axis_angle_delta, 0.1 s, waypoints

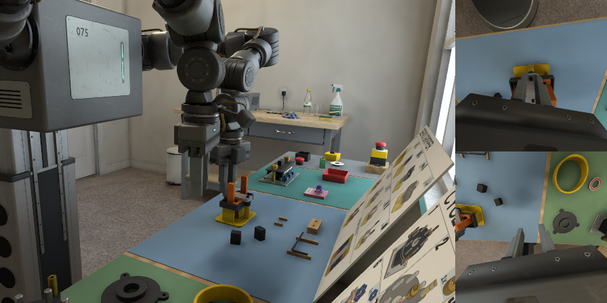R 440 -138 160, 0 0 -100, 11 -99 0, 30. L 422 101 77, 0 0 -100, 50 87 0, 16. Base. Camera 654 -676 361, -28 93 -23, 95 30 4

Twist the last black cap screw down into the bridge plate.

right position: 0.0 0.0 0.0; rotation: -0.51 -0.85 -0.16 0.1
left position: 0.0 -0.1 -0.1; rotation: 0.01 -0.06 -1.00 0.6; gripper: 0.0
base: 0.1 0.0 -0.1
